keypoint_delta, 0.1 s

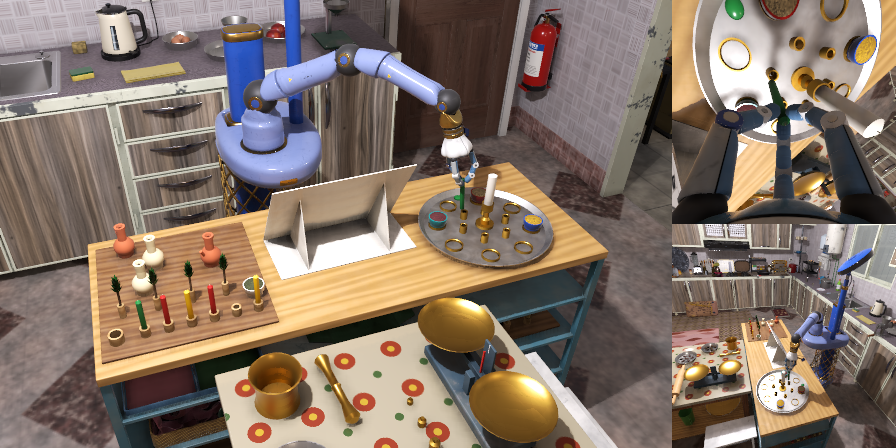R 385 1025 1626, 27 96 -13, 52 -25 -82, 9, tips 0 -14 145, 10 6 145, -12 6 145. Base. Camera 1176, 0 59 81, 100 0 0

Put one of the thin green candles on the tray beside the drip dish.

R500504500505498492496503508t500506497i493496496m509495496 B500500500
